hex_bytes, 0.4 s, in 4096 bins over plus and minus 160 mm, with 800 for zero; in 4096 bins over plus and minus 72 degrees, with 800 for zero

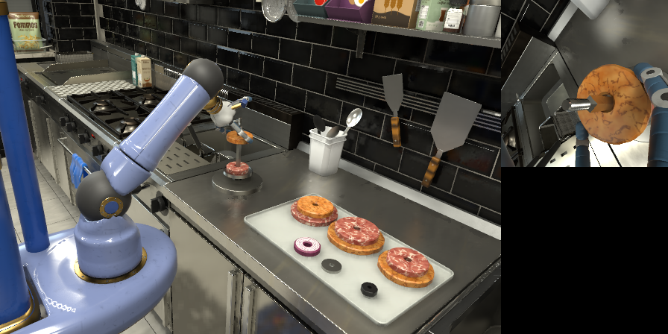R -15 461 1350, 54 65 53, -36 75 -56, 137, tips 0 -112 126, 63 35 149, -41 20 147. Base. Camera 673, 2 41 91, 100 -6 0

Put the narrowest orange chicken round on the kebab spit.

789AC3A70800800800235800800800800800800800800800800800800
